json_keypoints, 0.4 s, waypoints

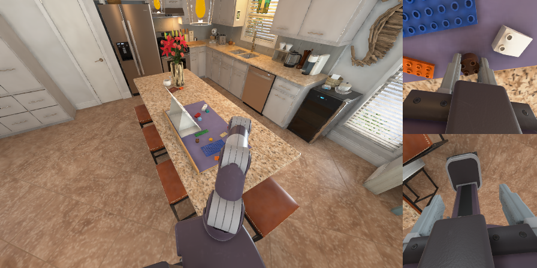R 330 -114 1220, 0 0 -100, 0 -100 0, 94. L 316 616 950, 0 0 -100, 99 -12 0, 31. Base. Head 76 45. Camera -39 82 1743, 17 69 -71, 97 -24 0
{"right": {"points": [330.4, -114.2, 1340.4, 330.3, -57.3, 1220.3, 330.3, -171.3, 1220.4]}, "left": {"points": [316.1, 617.0, 1070.3, 341.1, 613.4, 950.3, 290.8, 619.5, 950.4]}, "base": [0.0, 0.0, 0.000], "head": [1.327, 0.781]}

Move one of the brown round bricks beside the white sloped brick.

{"right": {"points": [330.7, -114.1, 1340.3, 330.5, -57.2, 1220.2, 330.6, -171.2, 1220.3]}, "left": {"points": [316.6, 617.1, 1069.1, 349.2, 613.4, 949.1, 284.1, 621.3, 949.1]}}
